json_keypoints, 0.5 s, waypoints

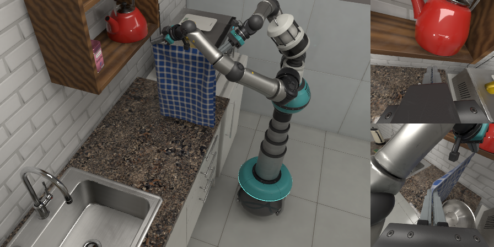R 356 224 1370, 62 54 -57, 67 -75 1, 3. L 652 244 1392, 82 -18 -54, 0 -95 30, 2. Camera 8 1523 2241, 25 -67 -70, -93 -36 0
{"right": {"points": [281.9, 158.8, 1438.3, 348.3, 232.2, 1369.5, 363.4, 215.3, 1369.7]}, "left": {"points": [553.4, 264.9, 1457.6, 651.8, 233.0, 1395.8, 651.9, 254.4, 1389.0]}}

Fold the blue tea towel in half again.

{"right": {"points": [290.2, 179.5, 1415.8, 349.8, 265.4, 1356.0, 364.9, 252.2, 1355.4]}, "left": {"points": [554.7, 301.6, 1443.2, 653.4, 268.8, 1382.1, 653.5, 292.1, 1374.6]}}
